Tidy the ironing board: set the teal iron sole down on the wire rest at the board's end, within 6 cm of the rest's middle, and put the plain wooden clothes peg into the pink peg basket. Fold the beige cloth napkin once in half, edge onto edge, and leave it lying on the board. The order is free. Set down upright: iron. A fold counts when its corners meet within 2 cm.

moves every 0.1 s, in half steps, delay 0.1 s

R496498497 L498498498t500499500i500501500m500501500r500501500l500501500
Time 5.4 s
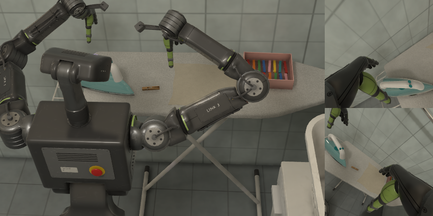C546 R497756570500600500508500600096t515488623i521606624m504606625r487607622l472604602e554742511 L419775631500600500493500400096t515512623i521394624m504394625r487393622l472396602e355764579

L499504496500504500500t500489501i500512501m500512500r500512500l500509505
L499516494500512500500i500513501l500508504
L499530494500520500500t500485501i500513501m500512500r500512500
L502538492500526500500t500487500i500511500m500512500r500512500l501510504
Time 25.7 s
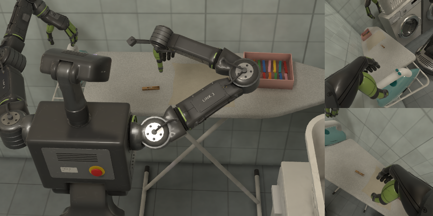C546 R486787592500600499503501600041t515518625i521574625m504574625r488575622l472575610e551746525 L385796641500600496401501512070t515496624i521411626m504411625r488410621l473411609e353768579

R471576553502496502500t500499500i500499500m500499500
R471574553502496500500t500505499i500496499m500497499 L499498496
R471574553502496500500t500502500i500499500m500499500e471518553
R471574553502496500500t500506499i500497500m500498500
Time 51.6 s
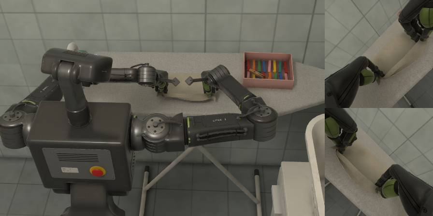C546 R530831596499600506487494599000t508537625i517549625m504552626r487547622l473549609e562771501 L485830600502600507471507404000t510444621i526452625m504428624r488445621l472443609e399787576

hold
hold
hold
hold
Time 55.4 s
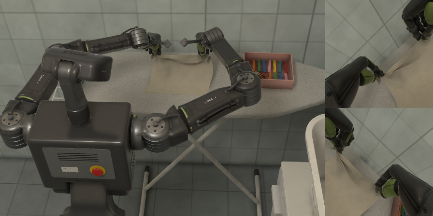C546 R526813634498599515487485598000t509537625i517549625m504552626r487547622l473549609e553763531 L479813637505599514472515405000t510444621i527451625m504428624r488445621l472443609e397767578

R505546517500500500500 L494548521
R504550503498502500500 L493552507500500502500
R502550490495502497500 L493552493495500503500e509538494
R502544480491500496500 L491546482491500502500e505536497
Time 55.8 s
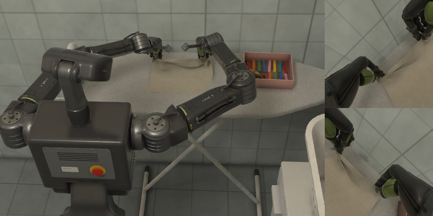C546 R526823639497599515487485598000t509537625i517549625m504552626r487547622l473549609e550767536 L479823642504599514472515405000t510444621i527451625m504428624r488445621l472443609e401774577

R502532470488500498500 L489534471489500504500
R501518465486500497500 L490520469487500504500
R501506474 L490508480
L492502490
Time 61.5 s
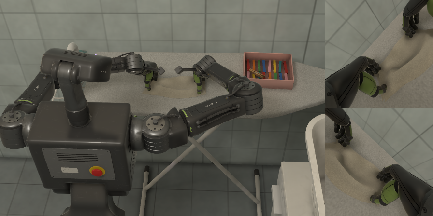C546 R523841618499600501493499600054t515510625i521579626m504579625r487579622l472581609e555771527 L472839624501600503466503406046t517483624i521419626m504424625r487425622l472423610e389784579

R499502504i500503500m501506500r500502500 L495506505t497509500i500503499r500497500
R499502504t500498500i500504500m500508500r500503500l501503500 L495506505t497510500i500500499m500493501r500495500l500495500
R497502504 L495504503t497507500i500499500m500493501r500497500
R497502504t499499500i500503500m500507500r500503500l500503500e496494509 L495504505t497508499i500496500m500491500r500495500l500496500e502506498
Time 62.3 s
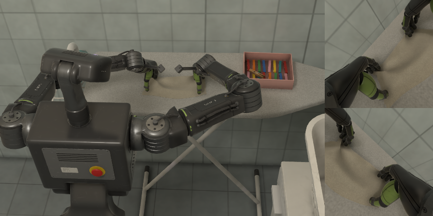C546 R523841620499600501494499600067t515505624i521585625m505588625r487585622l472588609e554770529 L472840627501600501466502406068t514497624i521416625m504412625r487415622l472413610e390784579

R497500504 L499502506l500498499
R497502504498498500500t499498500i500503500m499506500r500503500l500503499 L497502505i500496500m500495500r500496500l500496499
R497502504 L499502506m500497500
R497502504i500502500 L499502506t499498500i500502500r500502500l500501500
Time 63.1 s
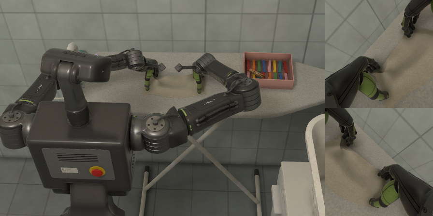C546 R522841621500600501493499600073t514502624i521590625m504591625r487590622l472592608e553770530 L473840628500600501466501406073t514499624i521415625m504407625r487414622l472411609e391784579

Lt501487499m500505500r500505500l500506500
Ri500499500m500502500r500496500l500496501 Li500504499m500507500r500509500l500509500
Rt501507500i500496500m500498500r500495500l500495501 Lt500497499r500509500l500508500
Rt501514500i500492500m500496500 Lt500498500i500502500r500507500l500506500
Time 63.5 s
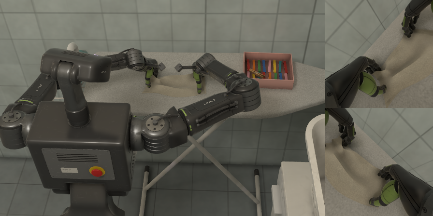C546 R522841621500600501493499600073t514503625i521590625m504592625r487590622l472591608e553770530 L473839629500600501466501406049t515483624i521424625m504414625r487419622l472418609e391784579

R498502500t501519499i500490500m500495500 Li500501500m500503500r500504500l500504500
Rt501515499m500494500r500497500l500498500 Lt500499500
Rt501509499m500494500r500494500l500495500 Lr500502500
Rt500506499i500495500m500492500r500491500l500492500 Ll500501500
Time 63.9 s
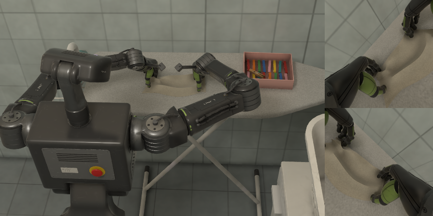C546 R522841621500600500493500600055t515515625i521580625m504588625r487585622l472587609e553770530 L473839629500600501466501406046t515483624i521426625m504419625r487426622l472424609e391784579

Rt500503500i500496500m500493500r500492500l500492500
Rm500494500r500494500l500494500 Li500500501
Ri500498500m500495500r500496500l500496500 Lt500500501
Rt500501500m500496500r500496500l500497500 Ll500501500
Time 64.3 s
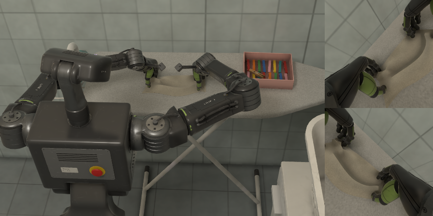C546 R522841622500600501493499600046t515518624i521576625m504582625r487576622l472577609e553770530 L473840629500600501466501406046t515484624i521426625m504419625r487427622l472425609e391784579

Rl500497500 Lt500499500r500501500
Ri500499500m500497500r500497500 Lm500501500
Rl500498500 Ll500501500
Lr500501500
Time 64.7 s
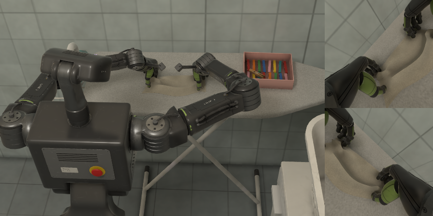C546 R522841621500600500493499600044t515518624i521574625m504579625r487572622l472574609e553770530 L473839629500600501466501406046t515484624i521427626m504420625r487428622l473426609e391784579

hold
Rt500494501i500506501m500504501r500507502l500506500 Lt500505501i501494501m500495501r500493501l499494500
Rt500481502i500516502m500517502r500519502l500517499 Lt500518502i501480502m500483502r500483502l500483499
Rt500474500i500526500m500526500r500527502l499525496 Lt501527499i500470499m500477500r500470500l499475496
Rt500472497i500525498m500525500r501521499l500524493 Lt501528497m500479499r500478500l500476493
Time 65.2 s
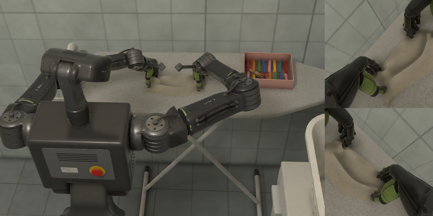C546 R522841622500600501493499600062t515509627i521585627m504586627r487583624l472584609e553769530 L473839629501600502466502406063t514490626i521414628m504410627r487417624l472415609e391784579

Rt500479495m500522498r500517497l500515494 Lt501522495i500486497r500484498
Rt500488496i500507498m500518497r500511498 Lt501516495r500491499
Rt500498499m500514497 Lr500494499
Rt500503501 Lt500504498
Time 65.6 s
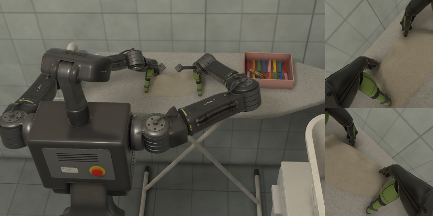C546 R523841621500600501493499600096t515484622i521605625m504611624r487606622l471604602e553770530 L473840629500600502466502406096t516517621i521394624m504394625r487395622l472396602e391784579

Rm500503500 Lt499495502
Rm501499500 Lt499493503
Rm501496501 Lt500493503
Rm501495501
Rm500494501 Lt500496501
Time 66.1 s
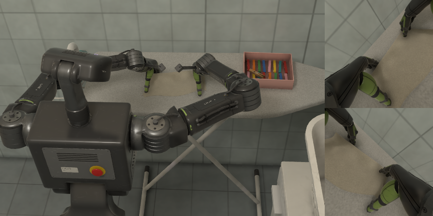C546 R523842621500600501493499600096t515487623i521606624m504614623r487607622l471604602e553770530 L473840629500600502466502406096t515515622i521394624m504394625r487393622l472396602e391784579

Rm500494501 Lt500496501
Rm500494501
Rm499495501 Lt500496501
Rm499495501
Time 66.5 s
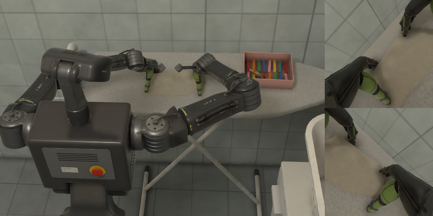C546 R522841621500600501493499600096t515488623i521606624m505609624r487607622l471604602e553770530 L473840629500600502466502406096t515513622i521394624m504394625r487393622l472396602e391784579

Rm499495501
R498500498 Lt501497501
Rm500496502 L498500500
hold
Lt500498500m499499501
Lt500500499
Lt500502499
Lt500504498
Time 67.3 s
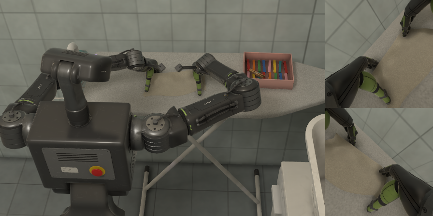C546 R522841622500600501493499600096t515488623i521606624m504607626r487607622l471604602e553770530 L473840629500600502465502406096t515512622i521394624m504394626r487393622l472396602e391784579

Lt500502501m500499500
Rm500496500 Lt500500501
Lt500498502
Lm500499499
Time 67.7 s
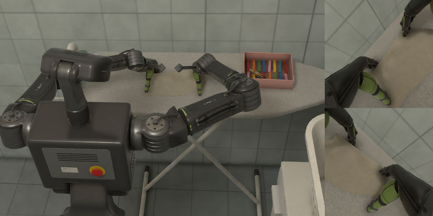C546 R522841622500600501493499600096t515488623i521606624m504606626r487607622l471604602e553770530 L473840629501600502465502406096t515514622i521394624m504394626r487393622l472396602e391784579

Lt500497501
hold
hold
Rm500497501 Lt500497501
Lt500496501
hold
Rm500497501
hold
Rm500498500 Lm500501501
Lt500496501
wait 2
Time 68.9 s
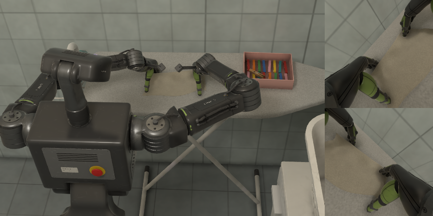C546 R522841622500600501493499600096t515488623i521606624m504606625r487607622l471604602e553770530 L473840629500600502466502406096t515512623i521394624m504393625r487393622l472396602e391784579

Lm501501500
hold
hold
hold
Rm500498501 Lt500496500m500501500
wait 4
Lt501499501
hold
hold
Lt501498500
Rm500498501 L498502500m500501501
L500502502
R498500500 L501500504t501498501
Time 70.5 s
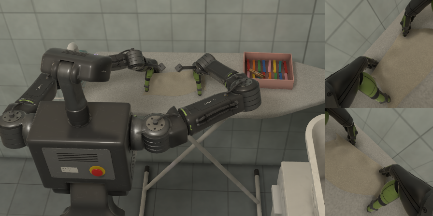C546 R522841622500600501493499600096t515488623i521606624m504606625r487607622l471604602e553770530 L473840629500600501465502406096t516509623i521394624m504394625r487393622l472396602e391784579

R498502502 L501502504
R497502504 L501502506
R497502505 L501502506m499498499
R497502505 L501502506t500498500
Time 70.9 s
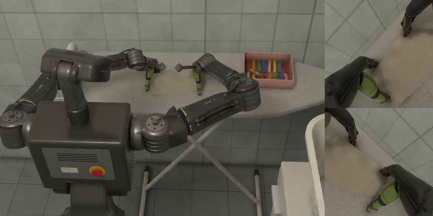C546 R522841622500600501493499600096t515488623i521606624m504605626r487607622l471604602e553770531 L473840630500600502466502406096t516510623i521394624m504396626r487393622l472396602e392784579

R497502505m500501500 L501502506m500497499
R497502505 L501500506m500498500
R497502505m500503500 L499500506m500498500
R497502505m500504499 L499500506
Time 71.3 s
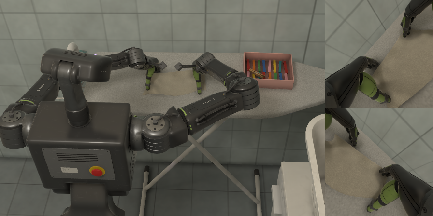C546 R522841623500600501493499600096t515488623i521606624m504603626r487607622l471604602e553770532 L474840632500600501466501406096t516510623i521394624m504393625r487393622l472396602e394785578

R497502505m500505499 L501500504
R497502505 L501500504
R497498505m500504500 L501498506
R497482504m500504500 L499480504m501500500
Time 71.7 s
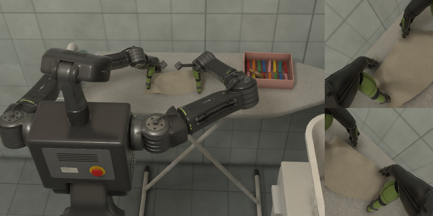C546 R522841625500600501493499600096t515488623i521606624m504605625r487607622l471604602e552770533 L474840633500600501466501406096t516510623i521394624m504393625r487393622l472396602e395785578

R498458500m500504500 L498458500
R497436493m500501500 L495438493t499500501m500501500
R499428484m500498500 L491428484t499503500e488462508
R507428465 L482428466e475456511
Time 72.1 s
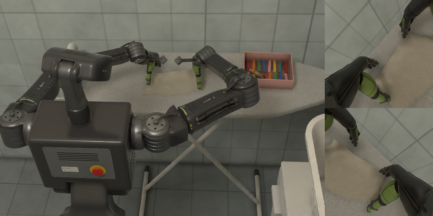C546 R522834625500600500493500600096t515488623i521606624m504609625r487607622l471604602e552767532 L474833633500600502466502406096t516508623i521394624m504393625r487393622l472396602e394781579

R513432444500500498500e523484445 L474434448t500503499e461466513
R516438430 L468438435t500502500e457472510
R517438426 L467438430
R519446424 L465446428
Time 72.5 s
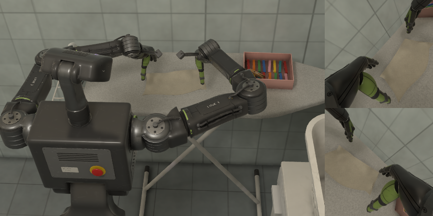C546 R525819615500600501493499600096t515487623i521606624m504607625r487607622l471604602e557764520 L470818623501600503465503406096t515512623i521394624m504393625r487393622l472396602e385773581

R518446428 L469448433
R514456442 L474456444498500502500e480472500
R511466457 L480466457e484472499
R505480476 L486482477e496486499
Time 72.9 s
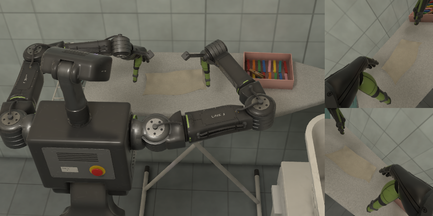C546 R529809600500600501493499600096t515487623i521606624m504607625r487607622l471604602e561766506 L464807610501600503465503406096t515512623i521394624m504393625r487393622l472396602e377767582

hold
R498498500 L498498500
hold
hold
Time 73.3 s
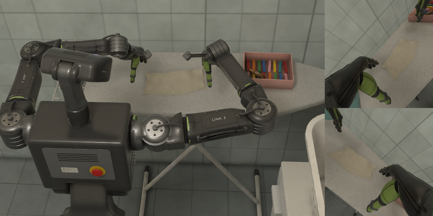C546 R530807597500600501493499600096t515487623i521606624m504607625r487607622l471604602e561767503 L462805607500600502466502406096t515512623i521394624m504393625r487393622l472396602e376765582

hold
hold
L498496498
hold
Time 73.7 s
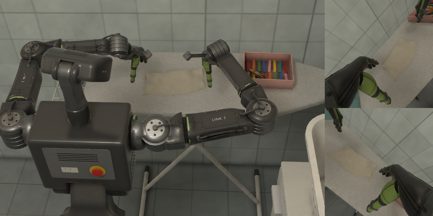C546 R530807597500600500493499600096t515487623i521606624m504607625r487607622l471604602e561767503 L462805607500600502466502406096t515512623i521394624m504393625r487393622l472396602e376765582

hold
L496498497
hold
hold
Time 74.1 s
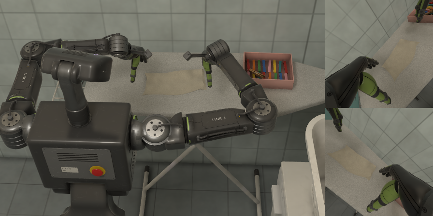C546 R530807597500600500493500600096t515487623i521606624m504607625r487607622l471604602e561767503 L463805607500600502465502406096t515512623i521394624m504393625r487393622l472396602e376765582

hold
hold
